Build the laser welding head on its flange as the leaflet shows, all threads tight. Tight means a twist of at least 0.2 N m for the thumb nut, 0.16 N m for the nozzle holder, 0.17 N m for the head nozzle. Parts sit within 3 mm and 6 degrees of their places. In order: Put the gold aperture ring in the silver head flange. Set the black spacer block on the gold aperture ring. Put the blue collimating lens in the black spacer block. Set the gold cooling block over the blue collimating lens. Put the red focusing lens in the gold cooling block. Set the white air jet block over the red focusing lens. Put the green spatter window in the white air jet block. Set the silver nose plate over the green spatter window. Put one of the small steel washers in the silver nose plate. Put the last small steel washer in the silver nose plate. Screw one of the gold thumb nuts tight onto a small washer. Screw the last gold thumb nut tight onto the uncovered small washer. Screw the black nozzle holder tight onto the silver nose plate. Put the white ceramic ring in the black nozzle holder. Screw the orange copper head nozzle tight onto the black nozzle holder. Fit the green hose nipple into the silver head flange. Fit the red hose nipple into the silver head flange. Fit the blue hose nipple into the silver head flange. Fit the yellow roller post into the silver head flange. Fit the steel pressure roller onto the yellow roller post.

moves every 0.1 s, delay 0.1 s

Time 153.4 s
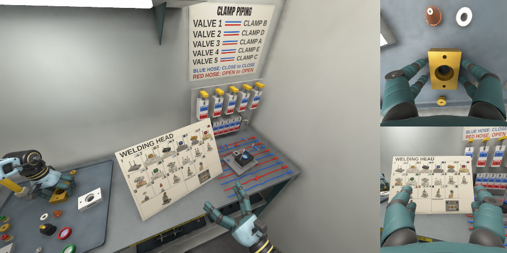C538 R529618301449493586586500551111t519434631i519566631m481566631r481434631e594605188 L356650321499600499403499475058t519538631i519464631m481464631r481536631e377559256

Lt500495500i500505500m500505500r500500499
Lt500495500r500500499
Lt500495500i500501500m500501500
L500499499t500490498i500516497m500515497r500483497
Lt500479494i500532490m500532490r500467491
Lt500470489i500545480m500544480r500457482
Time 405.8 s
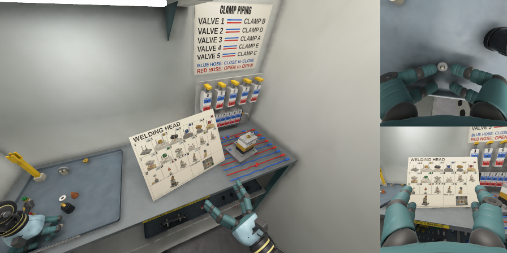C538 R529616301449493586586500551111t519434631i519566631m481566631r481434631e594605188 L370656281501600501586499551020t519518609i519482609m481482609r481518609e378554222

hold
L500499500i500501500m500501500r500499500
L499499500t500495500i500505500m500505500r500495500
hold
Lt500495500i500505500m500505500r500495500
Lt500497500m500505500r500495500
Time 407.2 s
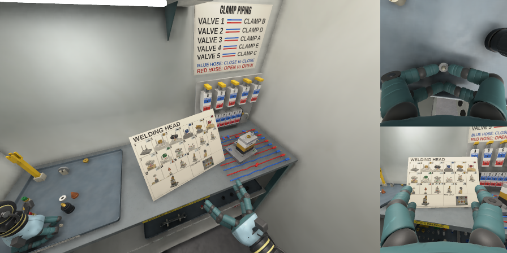C538 R529616301449493586586500551111t519434631i519566631m481566631r481434631e594605188 L369656281501600501586499551010t519513609i519486609m481493608r481506609e378554222

Lt500498499i500503498m500503498r500497498
Li500502500
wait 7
L501500499
L501499500
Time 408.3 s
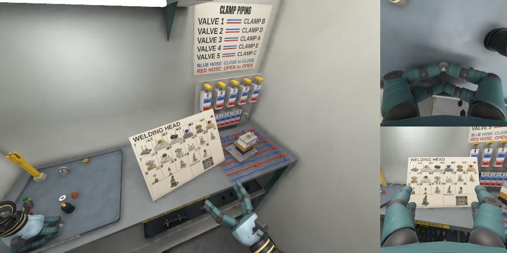C538 R529616301449493586586500551111t519434631i519566631m481566631r481434631e594605188 L369656281501600501586499551006t519511607i519489607m481494608r481506608e378554221

L501498500
L501498500
L501497500t500499500
L501496500t500498500i500502499
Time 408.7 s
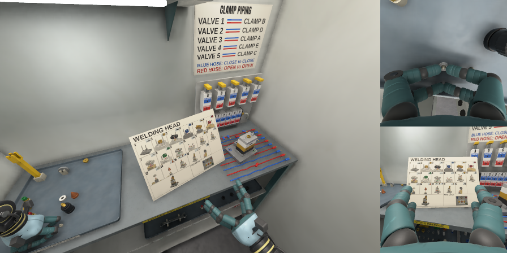C538 R529616301449493586586500551111t519434631i519566631m481566631r481434631e594605188 L369655281501600501586499551006t519511608i519489608m481494608r481506608e378554221

L501495500i500503499m500504498r500496498
L501494499t500497499i500504498m500505497r500495497
L501494499t500497498i500505497r500494496
L501494500m500506496
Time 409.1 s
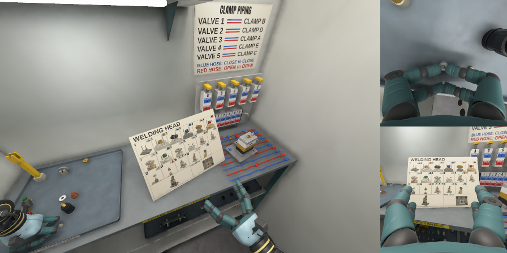C538 R529616301449493586586500551111t519434631i519566631m481566631r481434631e594605188 L369654281501600501586499551005t519510608i519489608m481494608r481506608e379553220

L501494500t500497498
L501494500
L501495499
L501495499
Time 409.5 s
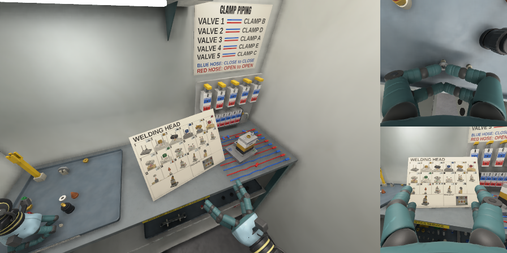C538 R529616301449493586586500551111t519434631i519566631m481566631r481434631e594605188 L369652281501600501586499551005t519510608i519489608m481494608r481506608e379553220

L501496499
L501497500
L501498500
hold
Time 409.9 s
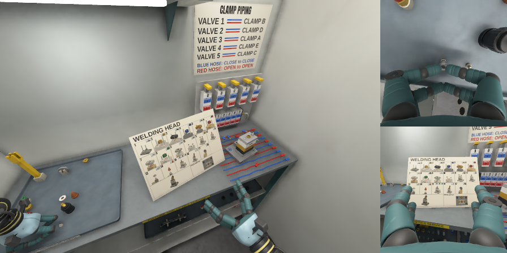C538 R529616301449493586586500551111t519434631i519566631m481566631r481434631e594605188 L369651281501600501586499551005t519510608i519489608m481494608r481506608e379553219

hold
L501498500
L501496500
L501493500
L501490500
L502487500
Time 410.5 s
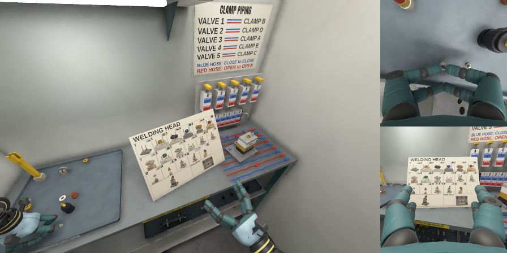C538 R529616301449493586586500551111t519434631i519566631m481566631r481434631e594605188 L369649281501600501586499551005t519510608i519489608m481494608r481506608e379552218

L502485500e503499491
L502484499
L502484500
L505485501
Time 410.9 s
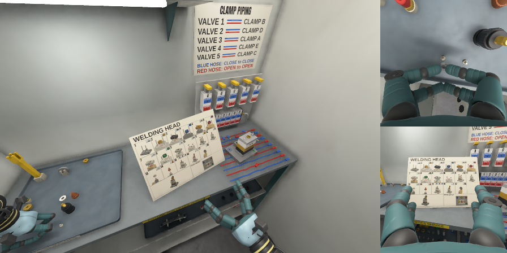C538 R529617301449493586586500551111t519434631i519566631m481566631r481434631e594605188 L370646281501600501586499551005t519510608i519489608m481494608r481506608e380552216

L508486503
L511487503
L514488505
L515489505
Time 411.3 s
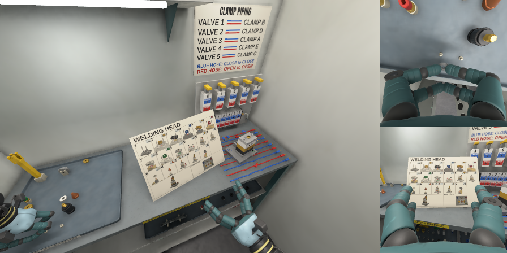C538 R529617301449493586586500551111t519434631i519566631m481566631r481434631e594605188 L372642282501600501586499551005t519510608i519489608m481494608r481506608e381552215

L515490506500499500500
L515490506
L515491506
L515491505
